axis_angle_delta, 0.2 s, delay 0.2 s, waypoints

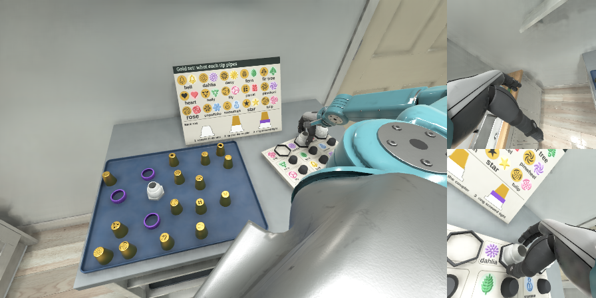R 213 -717 875, 0 0 -100, 65 -76 0, 56, tips 15 11 125, 21 82 126, 4 83 126. L 521 226 1426, 0 0 -100, -100 0 0, 96, tips 15 12 123, 21 -106 124, 4 -106 125. Base. Head -52 46. Camera 104 -64 1405, 43 -55 -72, -79 -62 0

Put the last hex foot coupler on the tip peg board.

right position: 0.8 0.6 3.0; rotation: -0.22 -0.10 -0.97 0.6; gripper: 5.7; thumb: 0.0 -0.1 0.0; index: 0.0 0.0 0.0; middle: 0.0 0.0 0.0
left position: 0.0 0.0 0.1; rotation: -0.22 -0.91 0.35 0.2
base: 0.0 0.0 0.0
